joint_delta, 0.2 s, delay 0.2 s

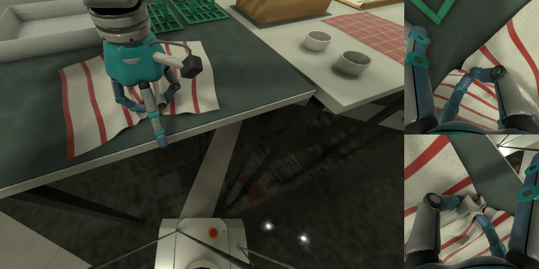R joints 75 2 -81 77 70 -81 -20, 360 93 10, 3 2 -100, -35 94 0, 25, tips 0 -19 121, 91 0 113, 0 19 121, -96 0 108. L joints 75 33 -76 66 -97 78 -23, 562 171 52, 3 1 -100, 34 -94 0, 0, tips 0 6 120, 77 0 121, 0 -6 120, -76 0 122. Torso joints 495. Base. Head 0 56. Camera 147 0 226, 56 0 -83, 0 -100 0

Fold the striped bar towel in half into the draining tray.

R497501497499499501500475t500519491i498500501m500473484r505500504 L500501500501500500500501t500480484i500500500m500529473r499500500 B500500500
